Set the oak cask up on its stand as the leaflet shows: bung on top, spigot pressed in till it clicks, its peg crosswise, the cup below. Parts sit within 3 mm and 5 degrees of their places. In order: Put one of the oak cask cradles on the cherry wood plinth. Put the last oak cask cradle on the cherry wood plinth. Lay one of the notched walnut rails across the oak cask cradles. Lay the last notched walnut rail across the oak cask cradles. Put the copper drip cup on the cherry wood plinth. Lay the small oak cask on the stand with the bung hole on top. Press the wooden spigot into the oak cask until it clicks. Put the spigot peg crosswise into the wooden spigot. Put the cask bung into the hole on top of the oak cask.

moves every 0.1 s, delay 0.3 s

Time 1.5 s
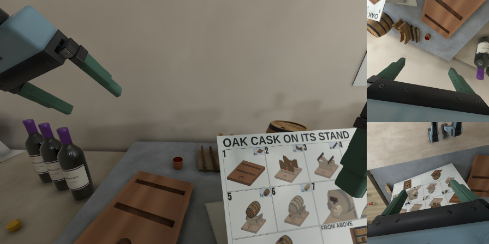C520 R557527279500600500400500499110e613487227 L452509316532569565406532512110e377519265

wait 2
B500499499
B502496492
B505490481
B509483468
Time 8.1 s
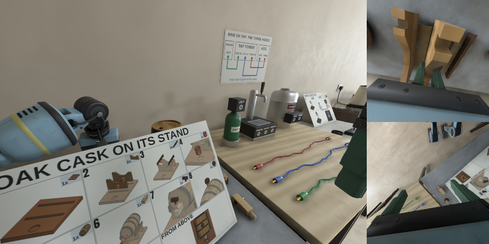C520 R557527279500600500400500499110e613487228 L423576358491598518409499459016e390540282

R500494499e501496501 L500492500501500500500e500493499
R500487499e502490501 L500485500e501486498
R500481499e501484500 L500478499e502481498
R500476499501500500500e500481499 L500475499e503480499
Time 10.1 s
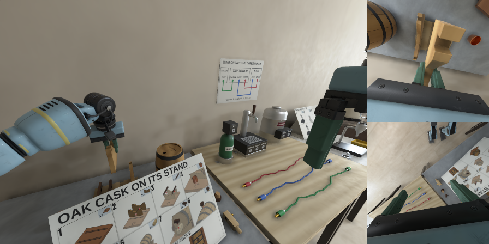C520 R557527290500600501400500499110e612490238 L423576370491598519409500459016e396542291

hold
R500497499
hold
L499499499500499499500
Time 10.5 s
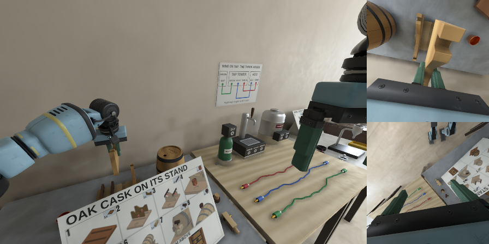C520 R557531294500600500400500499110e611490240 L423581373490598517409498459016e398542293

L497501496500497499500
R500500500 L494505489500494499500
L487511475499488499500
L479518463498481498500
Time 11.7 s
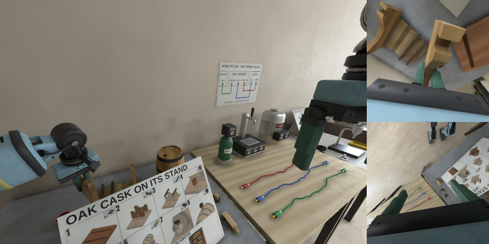C520 R557531294500600500400500499110e612490240 L404596341486599508447500415016e371551273

L473523454499475500500
L474523455499476501500
L475524456500477502500
L478525460500479502500
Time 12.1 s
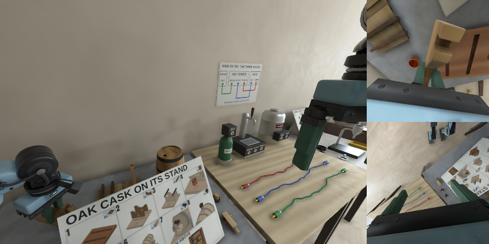C520 R557531294500600500400500499110e612490240 L392606321484599502482499402016e360555257

L485524473499486501500
L494521489499494500500
L499513498500498500500
hold
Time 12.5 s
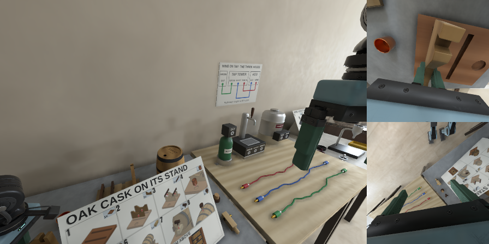C520 R557531294500600500400500499110e612490240 L382617304481598496515499401016e353556240

hold
hold
hold
L498501502500501500500
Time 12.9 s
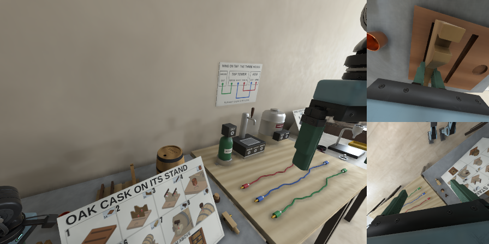C520 R557531294500600500400500499110e611490240 L381622302481598496518499402016e352556237

L496503504
L497503503500501500500
L500502501
L501502499
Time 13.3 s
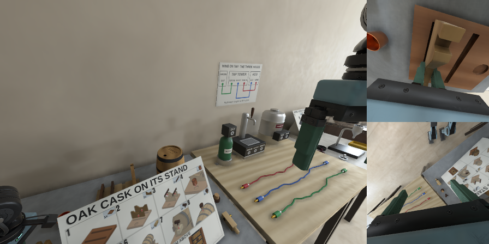C520 R557531294500600500400500499110e611490240 L380622303481598496517499401016e352556237

hold
L500500500
L499500502
L499501501
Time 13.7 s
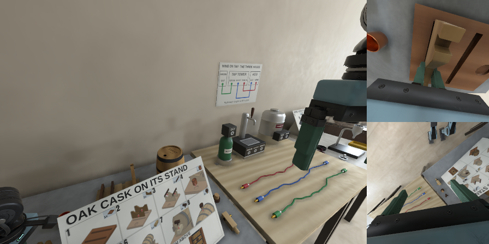C520 R557531294500600500400500499110e611490240 L380624303481598496516499401016e352557238

L498500499
L498500499500500501500
L498500499
L499501500500500501500
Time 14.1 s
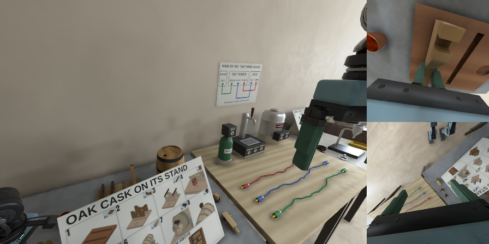C520 R557531294500600500400500499110e611490240 L380624303481598496516499401016e352557238

L500502500500500502500
L501502500
L501502499
hold
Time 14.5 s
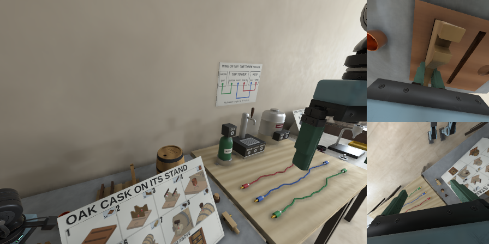C520 R557531294500600500400500499110e611490240 L379625303480598496516500401016e352557238

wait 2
L501501499
L502503499499500500500
L502505499
L502505499
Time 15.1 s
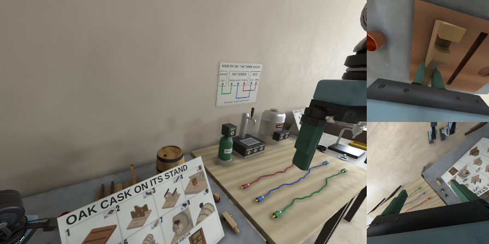C520 R557531294500600500400500499110e611490240 L379625303479598496517500401016e352557238

L502503499
hold
hold
L502501499499500500518
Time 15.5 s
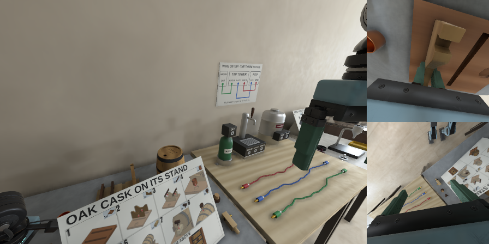C520 R557531294500600500400500499110e612490240 L379627303478598496517500401016e353558239

hold
L501500500500500500500
hold
hold
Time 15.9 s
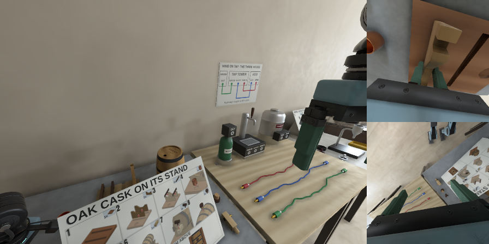C520 R557531294500600500400500499110e611490240 L380627303478598495517499401031e353558239

hold
L501496500
L502489500
L505476501
L508465502501500499500
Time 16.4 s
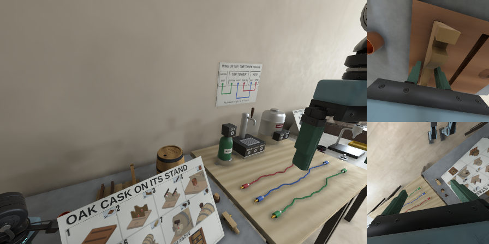C520 R557531294500600500400500499110e611490240 L380627303478598496517499401034e353558239

L511461503506501494500
L514463504512502488500
L515468505516503484500
L515472506519503483500
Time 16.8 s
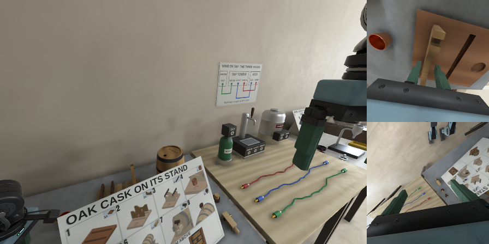C520 R557531293500600500400500499110e611490240 L382616304480598498517501401034e353556239

L514474506519503482500
L513475506518503483500
L510481505514503486500
L507487503509502491500e499500482
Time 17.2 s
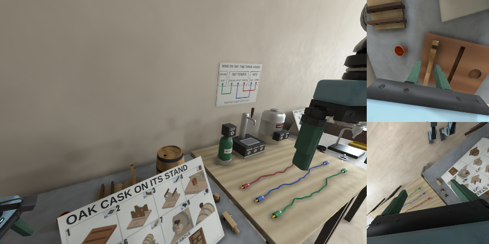C520 R557531294500600500400500499110e611490240 L389602306503597522515522404034e350551227

L504494502505501496500
L501498501
hold
hold
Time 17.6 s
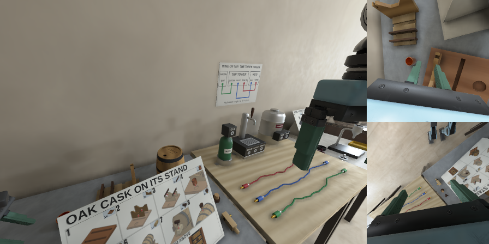C520 R557531293500600500400500499110e611490240 L392595308520590538516535408034e350549215

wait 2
B499502497
B495508489
B491515478
B487523467
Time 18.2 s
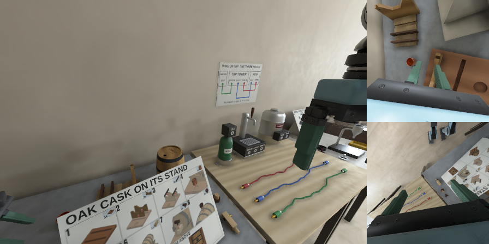C520 R557530293500600500400500499110e611490240 L392594308521589540516537408034e350549214

L497500498500500499500 B484528459
B481532453
B481532452
L501500500 B482531454
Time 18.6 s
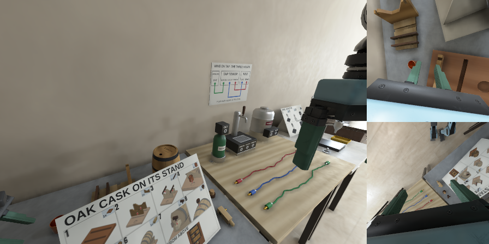C520 R557531293499600500400499499110e612490243 L392594308520590539516537408034e351549212

B484528459
B488522469
B492514479
B497506491
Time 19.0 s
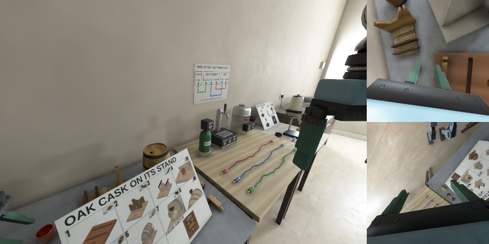C520 R557530293500600500400500499110e613490243 L392594308521589539516537408034e351549213

hold
hold
hold
hold
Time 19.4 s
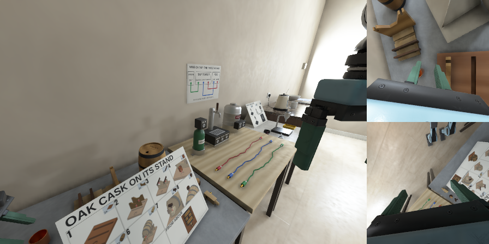C520 R557530293500600500400500499110e612490240 L392595308521589539516537408034e350549214

hold
hold
hold
L502501505500502502500
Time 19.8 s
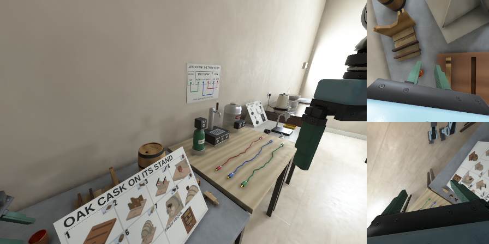C520 R557530293500600500400500499110e612490240 L392594308521589539516537408034e350549214

L504503512501504505506
L510507526502509510500
L515510538502514516500
L518512547501517519500
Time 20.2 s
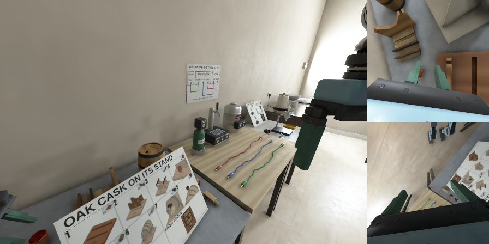C520 R557530293500600500400500499110e611490240 L392595308521590539515537408034e350549215

L519512550501518520500
L519512550500519520500e522508565
L519512549499519520500e527505562
L519511550498519520500e532503559
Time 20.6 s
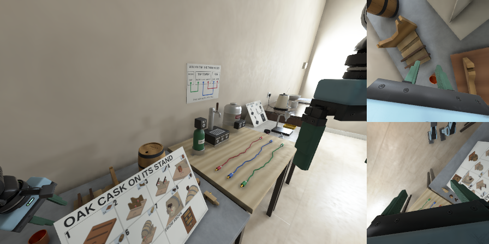C520 R557530293500600500400500499110e611490240 L400599326508592538486538409040e352553236

L519512550498518520500
L519510551497518519500
L518513550495518519500
L516516548495517517500
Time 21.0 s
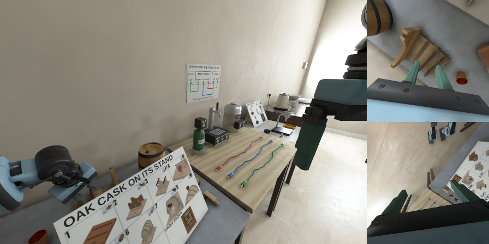C520 R557530293500600500400500499110e611490240 L408604347491593535451527417040e363556263

L512521543496515515500
L505522528498509509500
L499520513500504504500
L496512504500501501500
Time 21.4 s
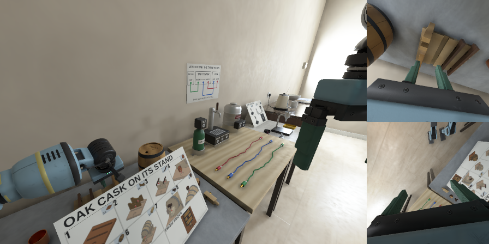C520 R557530293500600500400500499110e611490240 L416611367476592532427505432040e382557284

L498504501
hold
hold
L500505500
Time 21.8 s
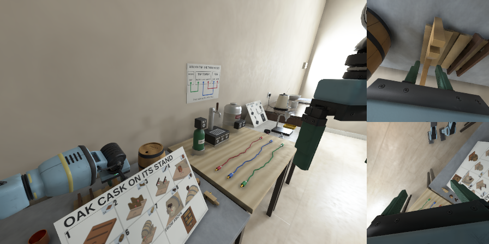C520 R557530293500600500400500499110e612490240 L417618373473591532423499436040e391560289

L500510500
L499518503499500499500
L496522506
L495521507
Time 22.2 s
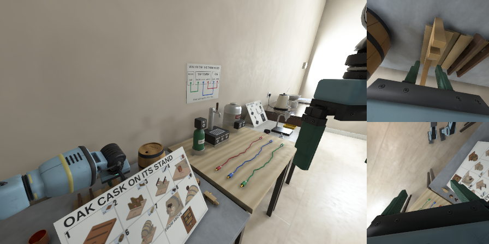C520 R557530293500600500400500499110e611490240 L417620373473591532423499436040e391560289

L496515506500499500460
L498508503
L499504501
hold
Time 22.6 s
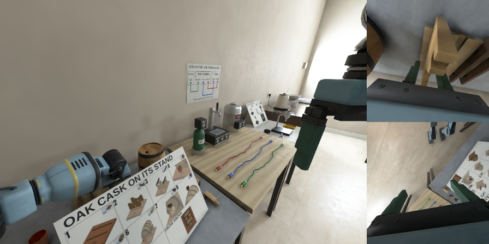C520 R557530293500600500400500499110e611490240 L415628375473591531423499436039e393564290

L500500500
L500499500
L500497500
L500491500
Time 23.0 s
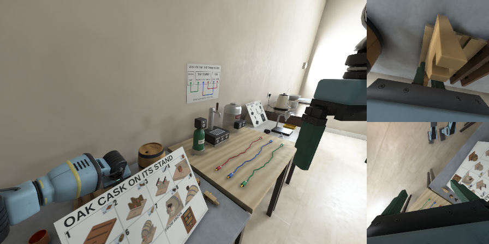C520 R557530293500600500400500499110e611490240 L415629375473591530424499436016e394565290

L500483500
L500475500
L500473500
L500481500
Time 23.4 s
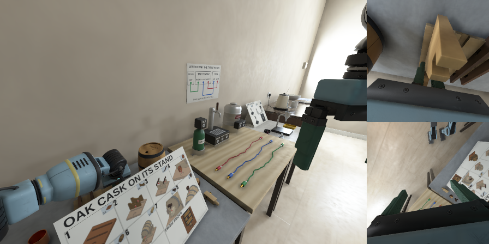C520 R557530293500600500400500499110e611490240 L415627375473591531424499436016e394564290

hold
L500499500
hold
L501499499
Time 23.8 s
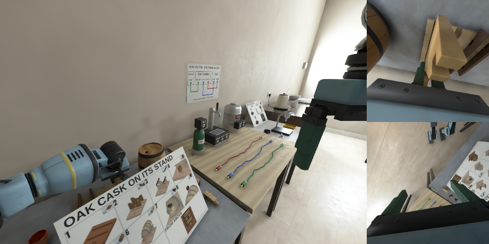C520 R557530293500600500400500499110e611490240 L415618375473591530424499435016e392560290

L500496496501497498500
L498491491502491495500
L496482481504480490500
L495476471506471486500
L494473466506467483500
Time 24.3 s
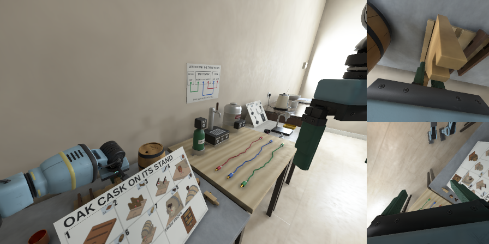C520 R557530293500600500400500499110e611490240 L415618375474591531425500434016e392560290

L494474466505466482500
L494475466504464482500
L494476466504463482500
L494477465503464483500e476493475
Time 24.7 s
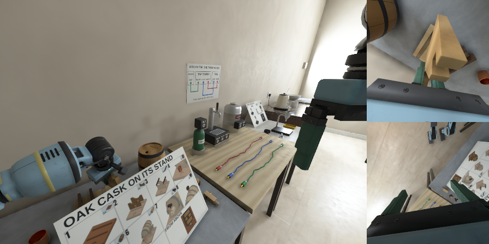C520 R557530293500600500400500499110e611490240 L413608364480593530456519412016e381558282

L494477465502464483500
L494477466501464483500
L494478466500464483500
L494479466499464483500
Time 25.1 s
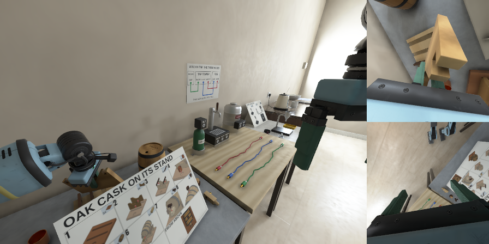C520 R557530293500600500400500499110e611490240 L410598350488595528513530405016e370556272

L494481466499463483500
L494483466498463484500
L494485466497463484500
L494488467496463484500
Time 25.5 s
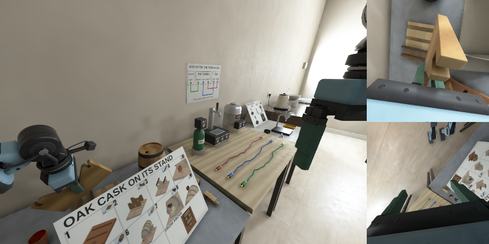C520 R557530293500600500400500499110e611490240 L407588336498596526566521428016e362554261

L494491466496463484500
L494494466495464484500
L494496467494464484500
L494500466493463485500
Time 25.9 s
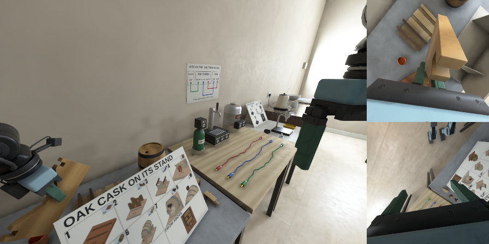C520 R557530293500600500400500499110e611490240 L404582321506597525597500474016e356552248

L494502467492464485500
L494505467492464485500
L494508467491464486500
L494511466490463486500e501494456
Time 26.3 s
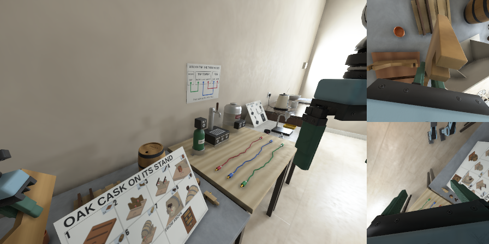C520 R557530293500600500400500499110e612490240 L402580307515596524593478529016e351550232

L494514467489464486500
L494516467489464486500
L494518468488465486500
L494521467487464486500e512492456
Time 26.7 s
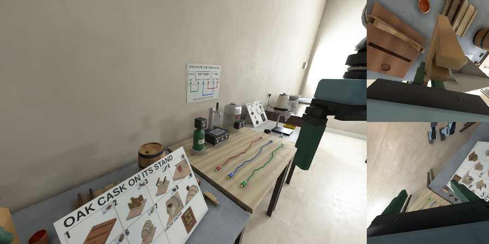C520 R557530293500600500400500499110e611490240 L399584293522595522558469575016e350547213

L494526468487465487500e514493460
L494534470487467488500e514491465
L494541473487470489500e512490474
L496546481491479492500e506493489
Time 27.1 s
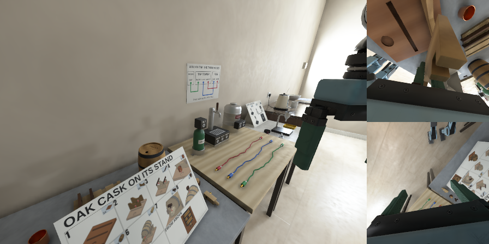C520 R557530293500600500400500499110e612490240 L396591280529593521511475596016e354543193

L498548489495488496500e500498503
L499538496e496501509
L499526498499499500500
L499511500
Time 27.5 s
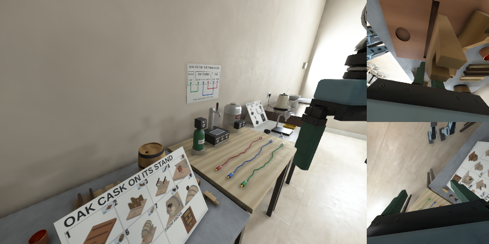C520 R557530293500600500400500499110e611490240 L393610267536591519461496592016e359540182

hold
hold
hold
hold
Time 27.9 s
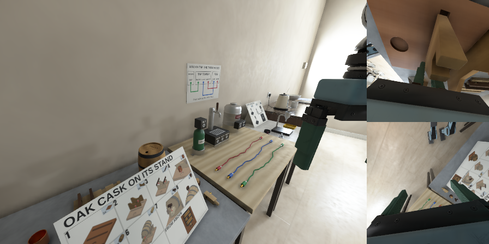C520 R557530293500600500400500499110e612490240 L393622265536591519457499590016e357540185

L497501500498501502500
L495503500497502503500
L496504500497501503500
L498502500499500501500
L499501500
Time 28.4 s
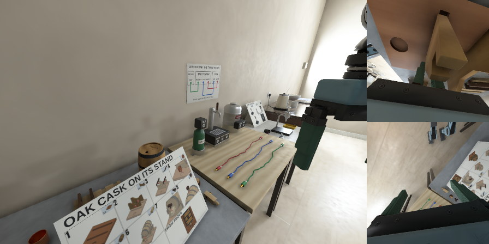C520 R557530293500600500400500499110e611490240 L393622266535592517458499591016e357540186

L499501500
L500501499
L501501499
L502501500
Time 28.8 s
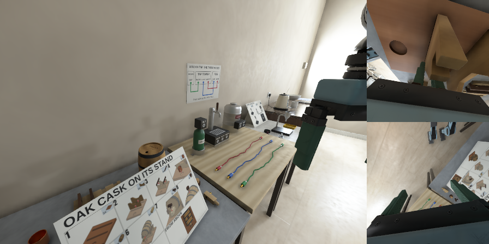C520 R557530293500600500400500499110e611490240 L391624266533593515458500591016e356540188

L502500501
L502500501
L502500501
L501501501501500499500
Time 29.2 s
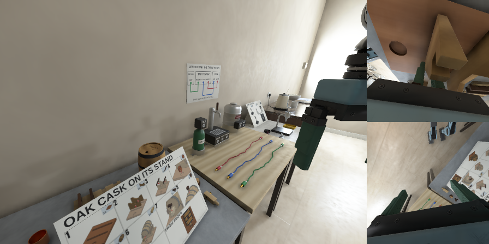C520 R557530293500600500400500499110e611490240 L392624265533593515458500591016e356540188

L500502500501500498500
L500502500
L500502500
hold
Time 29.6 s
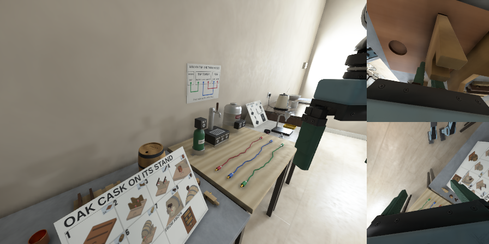C520 R557530293500600500400500499110e612490240 L392625266534593515459500591016e356541189

hold
hold
L500501500500500499500
L499503500
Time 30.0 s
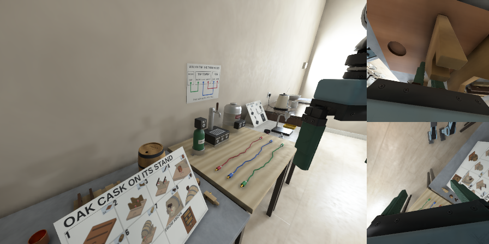C520 R557530293500600500400500499110e611490240 L392625266535592516458500591016e356541189

L499504500
L500504500
L500503500
hold
